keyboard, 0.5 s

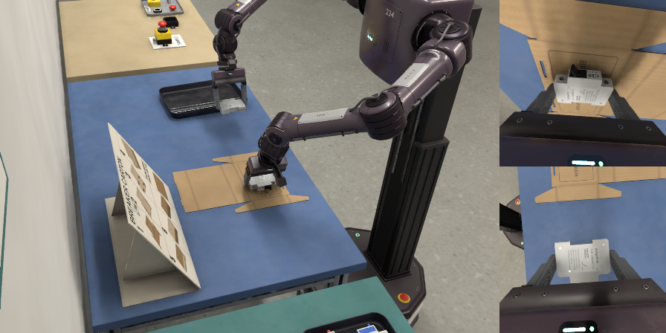R -33 915 1602, 12 93 -36, -94 0 -33, 86. L 71 1003 1294, -14 90 42, -95 0 -31, 86. Base. Camera 1029, 2 59 80, 100 -4 0

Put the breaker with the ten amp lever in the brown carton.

R> x14 L> f7 e1 z19
